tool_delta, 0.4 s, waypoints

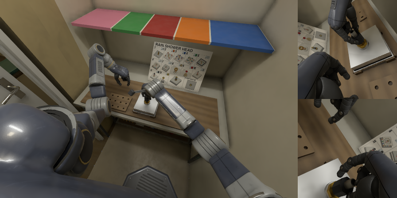R -14 569 450, 0 100 3, -21 -3 98, 8, tips -4 32 124, 33 64 125, 7 45 70, -10 41 62, -22 40 56. L -161 533 529, 0 100 0, -100 0 8, 20, tips 15 -22 124, 15 -72 125, 6 -43 74, -10 -40 66, -21 -39 60. Camera 689, 0 80 61, 100 0 0

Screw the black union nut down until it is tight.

R500500500500500500492t510509501i492492498m500500499r500500500l500500500 L500500500500500500499t500501500i500500500m500500500r500500501l500500500
